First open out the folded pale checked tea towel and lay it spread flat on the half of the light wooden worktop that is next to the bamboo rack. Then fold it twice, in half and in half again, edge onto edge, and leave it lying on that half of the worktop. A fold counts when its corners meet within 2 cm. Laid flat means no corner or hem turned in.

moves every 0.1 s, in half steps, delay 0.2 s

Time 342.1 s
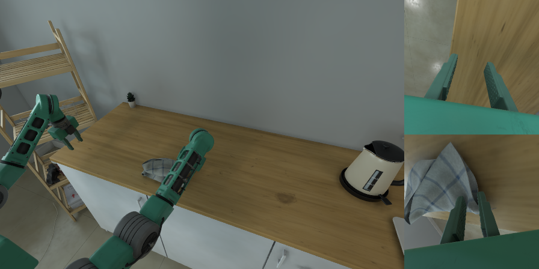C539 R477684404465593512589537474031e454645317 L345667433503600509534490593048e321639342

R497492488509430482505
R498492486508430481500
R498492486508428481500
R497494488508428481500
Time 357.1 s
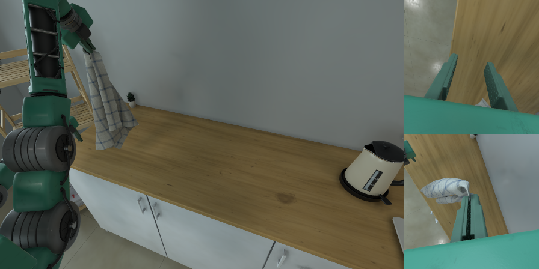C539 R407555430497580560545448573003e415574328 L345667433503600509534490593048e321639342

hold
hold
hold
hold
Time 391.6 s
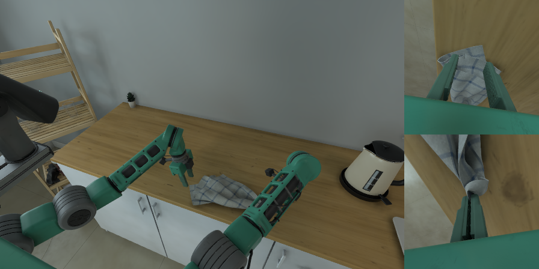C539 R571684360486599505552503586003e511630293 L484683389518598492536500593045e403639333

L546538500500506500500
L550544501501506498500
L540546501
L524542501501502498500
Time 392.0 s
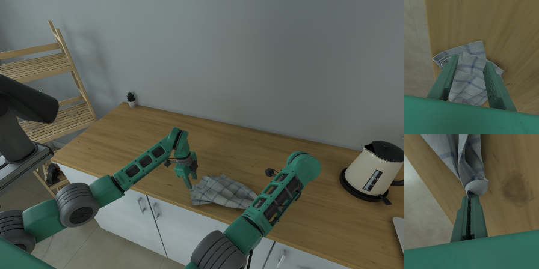C539 R571684360486599505552503586003e511630293 L491689389518598492539501592045e408632335

L512532501
L504522501
hold
L498512499
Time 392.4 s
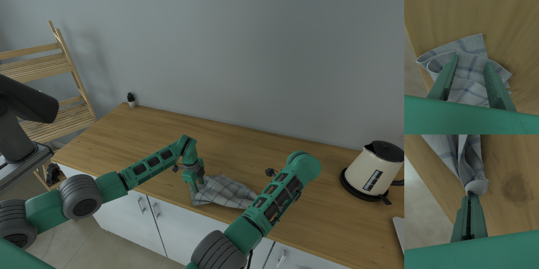C539 R571684360486599505552503586003e511630293 L496696389519598492540500592045e411628336

L498512499502500501492
hold
L498512499500500500492
hold
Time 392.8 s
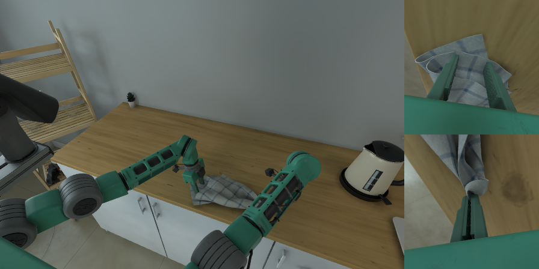C539 R571684361486599505552503586003e511630293 L496696389518598492540500592045e411627335

hold
hold
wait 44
L496510499502500501494
hold
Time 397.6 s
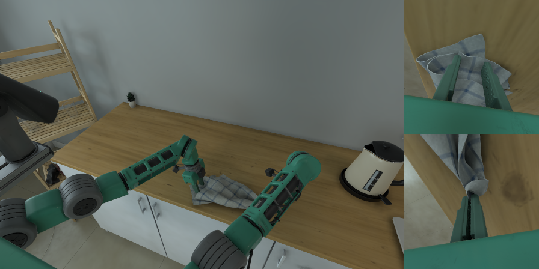C539 R571684360486599505552503586003e511630293 L496697389519598492540500592037e411628336

L498512499500500500490
hold
L497512500500500500490
hold
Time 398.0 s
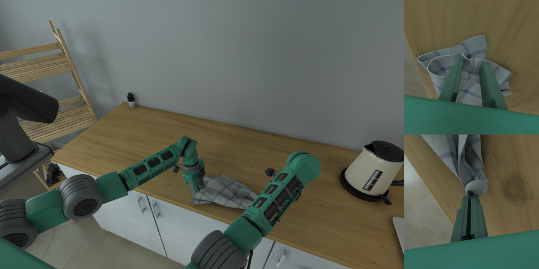C539 R571684360486599505552503586003e511630293 L496697389519598492540500592027e411628335

L497510500500500503490
L497510500
L498510499500500500492
L498510499500500500494
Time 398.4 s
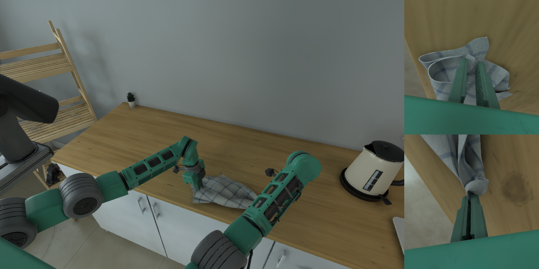C539 R571684360486599505552503586003e511630293 L496698389518598492540500592013e411626336

L498510499
L498512499
L497512498500500500495
hold
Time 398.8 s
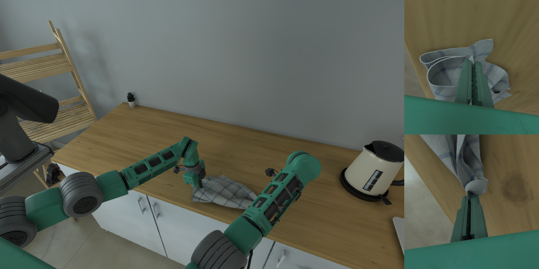C539 R571684361486599505552503586003e511630293 L497698389518598492540500592004e411626336

hold
hold
hold
L491500498
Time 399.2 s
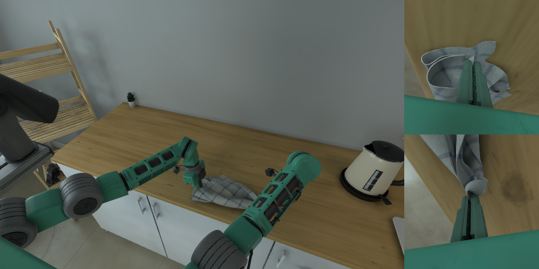C539 R571684361486599505552503586003e511630293 L497698389519598493540499592002e411627336

L487484497
L481464498
L480448500
L480450500
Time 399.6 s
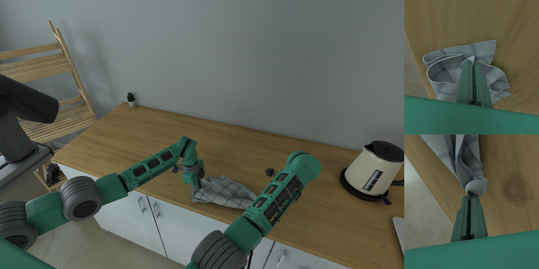C539 R571684360486599505552503586003e511630293 L495695389518598492540500592002e409632335

L486460499
L491478498
hold
hold
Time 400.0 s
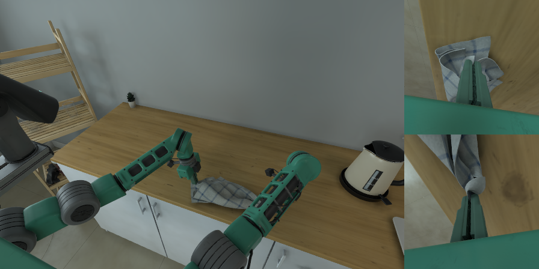C539 R571684360486599505552503586003e511630293 L492686389518598492540500592002e407633334

hold
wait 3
R495484506502496497500 L489484511503498502500
R489468517503494492500 L479464524506498505500
R483448528504490488500 L466444537512498507500
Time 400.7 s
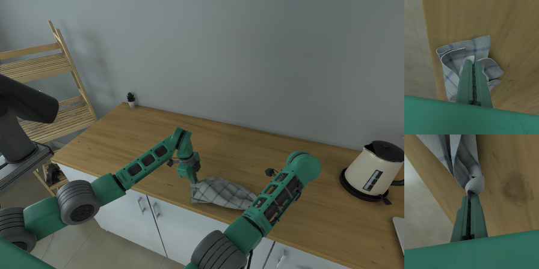C539 R571683361487599506551502586003e510630293 L491685389517598493539499592002e407633334

R480438532505488487500 L457434545515496510500
R478430534508488483500 L453424550517496511500
R476428534508486483500 L452418551517496511500
R473424537508486483500 L448416553517496511500
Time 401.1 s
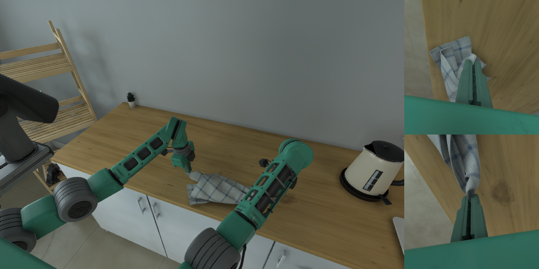C539 R567671367497600509544493590003e506629294 L483672398512599503537492592002e405629335

R469426539508488486500e487492507 L445420554517496511500e487460510
R461428543510494490500e491500508 L442424551516498505500e478470508
R455426544511498493500 L438426550514498498500
R447428545512500494500 L435428551512500497500
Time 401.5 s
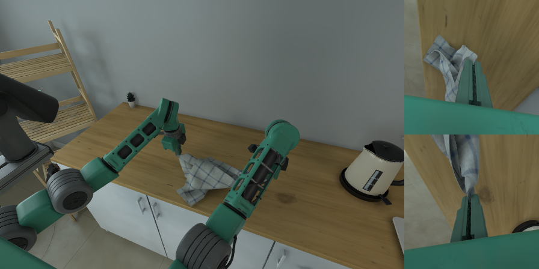C539 R560654375506599516536483592003e501627297 L471654410506599516536483592002e402622337

R446426546514500495500 L436426549514500495500
R447428545514500495500 L436428549514500495500
R447428545514500495500 L433430549514500495500
R444432545514500495500 L434432552514500495500
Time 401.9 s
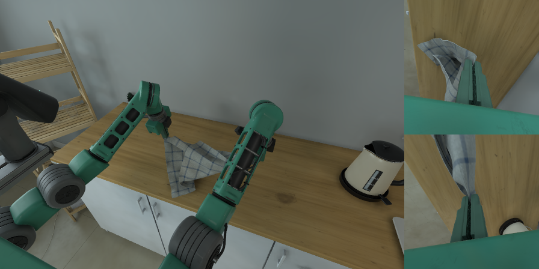C539 R551641384509597524535475590003e498624299 L459641419509597524535474590002e398620339

R442434548514498495500 L434432552514500495500
R438440553518498494500 L431440555515500494500
R436446556519500492500 L429444559518500494500
R432450558521500493500 L422452561521498493500
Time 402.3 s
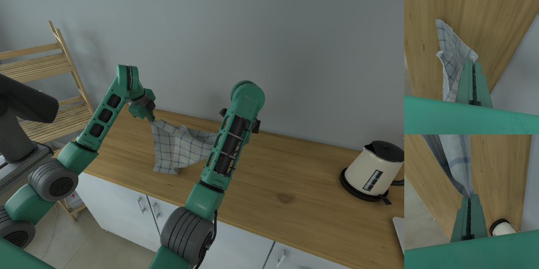C539 R539626394513593533533464587003e493620304 L445626430513593533534464587002e391617343

R432450558519500495500 L425450560521500493500
R438456553518500494500 L433456557518500494500
R446460546515500494500 L441460550515500494500
R459470536512500494500 L453470537514500495500
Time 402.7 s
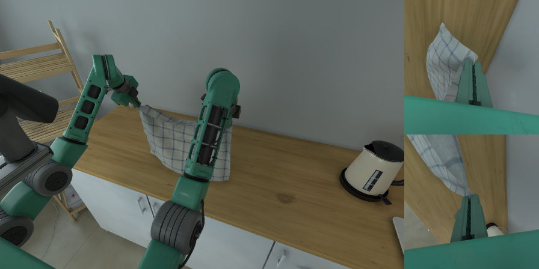C539 R523615408518586547531450581003e485620309 L428615444518587547531450581002e382618348

R472478526510500497500 L466478527510500497500
R485488513 L485490513
R496494505503500500500
L500500500501500498500
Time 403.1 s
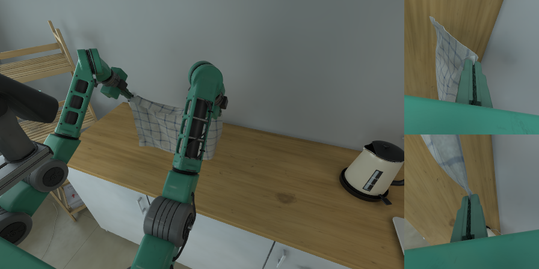C539 R516610413520583553530444577003e481619312 L420610450520583552530444577002e378618351

hold
L500500500
hold
R500500500
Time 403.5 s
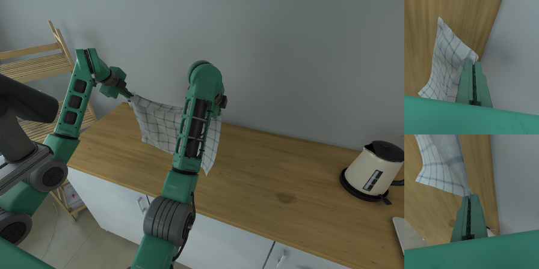C539 R516610414520582553530443577003e481619312 L420610450520582553530443577002e378618351

hold
hold
hold
hold
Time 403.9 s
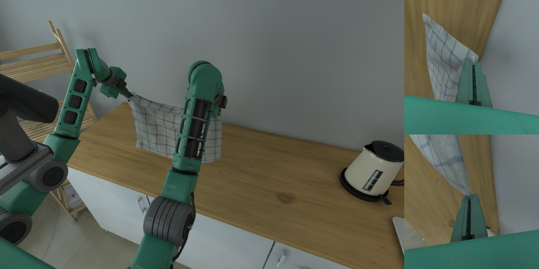C539 R516610414520583553530444577003e481619312 L421610450520582553530443577002e378618351

hold
hold
B500507500
B501521500
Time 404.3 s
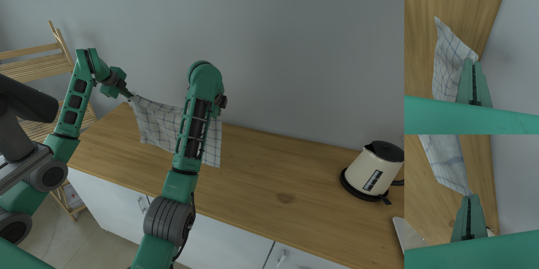C539 R516610414520583553530444577003e481619312 L421610450520582553530443577002e378618351

B501536500
B501548500
B501556500
B501558499
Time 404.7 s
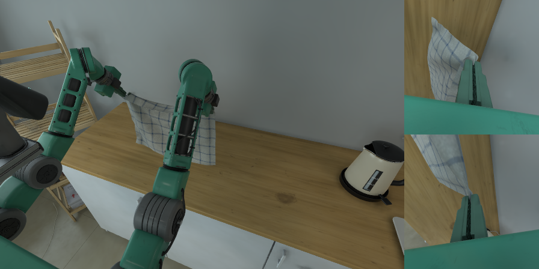C539 R504610419520583553530444577003e469619317 L408610455520582553530443577002e366618356

B501556499
B500547500
B500535500
B500520500
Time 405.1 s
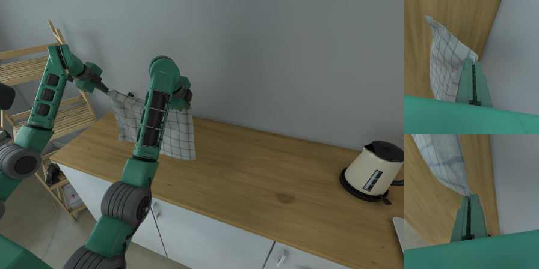C539 R482610427520583553530444577003e447619325 L386610464520582553530443577002e344618364

hold
hold
hold
hold
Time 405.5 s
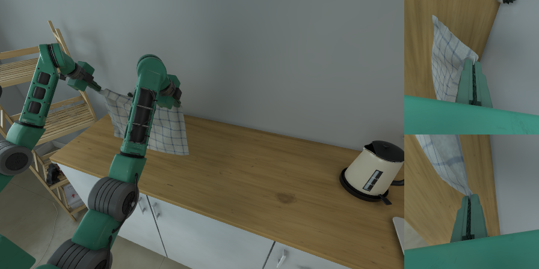C539 R478610429520583553530444577003e442619327 L382610466521582553530443577002e339618366

hold
hold
hold
hold
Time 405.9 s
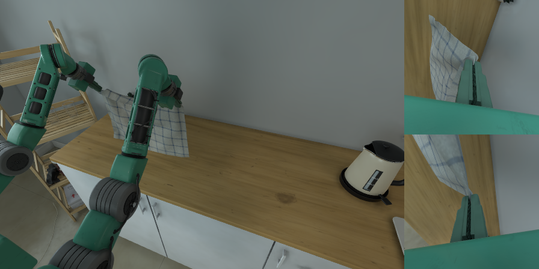C539 R478610429520583553530444577003e443619327 L382610466521582553530443577002e339618366

hold
R508500522507500498500 L508500522507500498500
R517500546514500495500 L517500546514500495500
R529500571522500492500 L526500571522500492500
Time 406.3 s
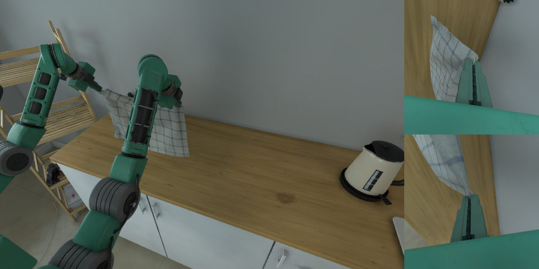C539 R478610430521582554529442576003e443619328 L383610467521582554530442576002e340618367

R535498586529500489500 L531498587527500488500
R539500596533500487500 L535500598531500486500
R540498602534500486500 L535500604534500486500
R541496603535500487500 L537498605535500487500
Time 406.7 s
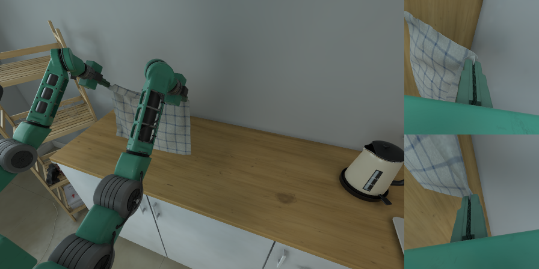C539 R485610447526570567525428565003e444620331 L389610484526570566525429565002e341618371

R539500599534500489500 L536500600534500489500
R532516576526500490500 L528516575526498490500
R518536542518500494500 L514538544516498492500
R499562494503500500500 L497564498503500500500
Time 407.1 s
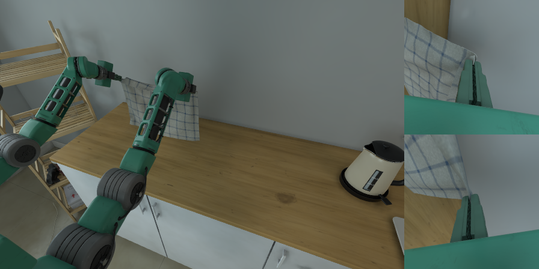C539 R493611467531552580519415549003e446617334 L396611504531552580519415549002e342616374

R483580456489500504500 L482582458489500504500
R477584436482500506500 L477588436482500506500
R474584429478500508500 L475584432478500508500
R474582429475500509500 L475580432475500509500
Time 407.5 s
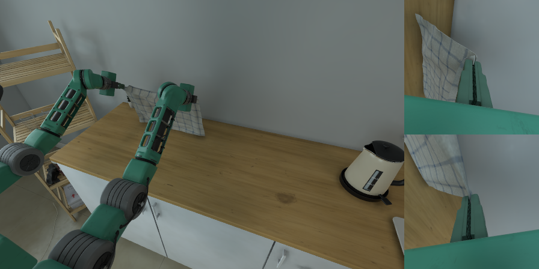C539 R491627461530556577520417552003e444631331 L394627498530556577520417552002e341630370

R474580429473500509500 L475578432474500510500
R473580428473500509500 L475580432474500510500
R472580425474500510500 L475580432474500510500
R472582425474500510500 L473582431473500509500
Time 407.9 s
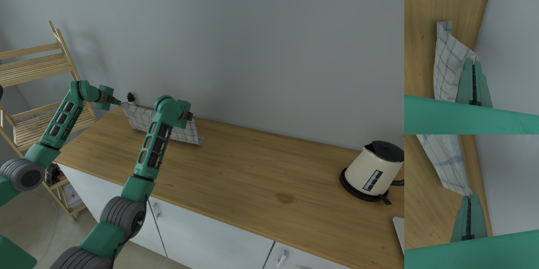C539 R486641448526569568525427564003e443640326 L389641486526569568525427564002e339639366

R472580425473500509500 L473580428471500511500
R472578425469500511500 L473580428470500512500
R472578422467500513500 L472578425467500513500
R470576421467500513500 L472578422465500513500
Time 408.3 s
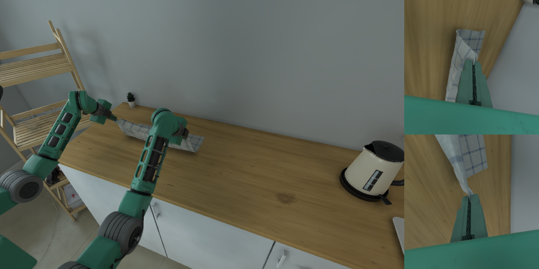C539 R479658432521581554529442576003e440650319 L383658471521582554529442576002e336648360

R470578421465500513500 L470576421465500513500
R470576421465500513500 L469576420465500513500
R471570424465500513500 L469570423466500514500
R473560428465500513500 L473560428466500514500
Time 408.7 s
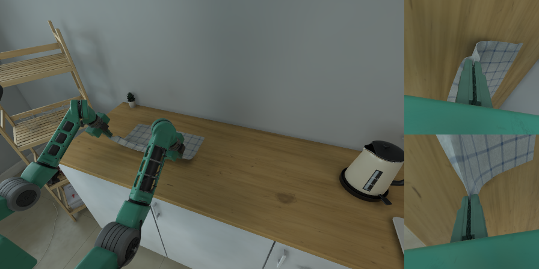C539 R473674415513593534533464587003e438655313 L377674455513593533534464587002e334653355

R477546436469500511500 L478548434469500511500
R479534448474500510500 L482534448474500510500
R485526460479500507500 L485526460480500510500
R492514478486500505500 L492514478
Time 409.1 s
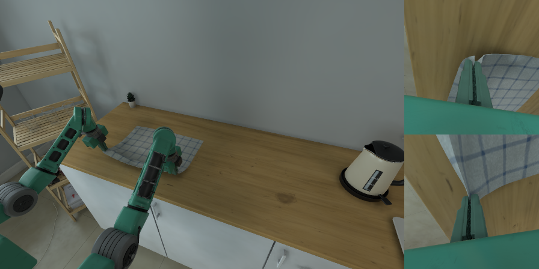C539 R467687400504599510535489593003e437657309 L371687439504599510536489593002e332655351

R498504493 L498504493494500501500
hold
L500500500
hold
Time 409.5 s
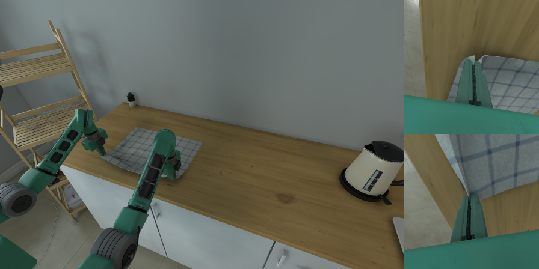C539 R466689397502600505536495593003e437656309 L370688436502600505536495593002e332654351

hold
hold
R495502486496500502500 L496502489495500503500
R489504471490500503500 L492504478489500504500
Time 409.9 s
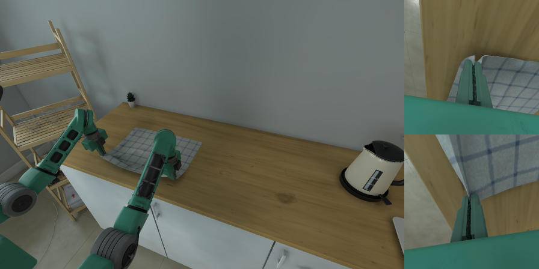C539 R466688397502600505536495593003e437656309 L370688436502600505536495593002e332655351

R486506466492500504500 L489506471
R487510472496500502500e497504490 L490510474e492502481
R494518482e497508485 L494518488
R501528498e498508493 L502526501
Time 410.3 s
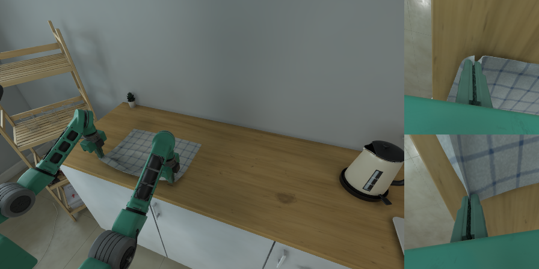C539 R464690391500600500536500593003e436657306 L368690431500600500536500593002e331654349

R506534512 L504532511
R505534517 L506532515
R505528514 L505530514
R504524511 L504524511
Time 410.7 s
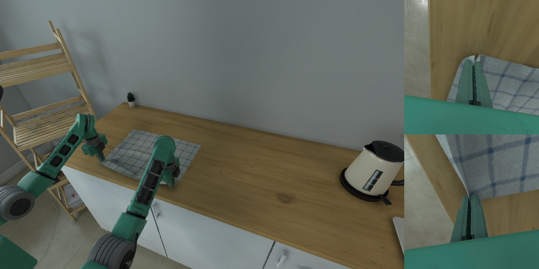C539 R464696392500600500536500593003e436659306 L369696433500600500536500593002e331657349

R503516505 L501518506
R502510501500500500510 L499516502500500500510
R498508493500500500507 L496514492499500502508
R495508486500500500514 L494512485499500502514
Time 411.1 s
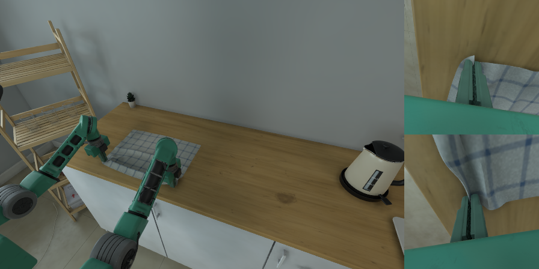C539 R465699394500600500536500593002e436659307 L369698435501600500536499593002e332657350

R494506482 L494512482
R492504478497500500519 L493506479500500500518
R492504481 L493508479
R492506481497500500513 L493508479497500500514
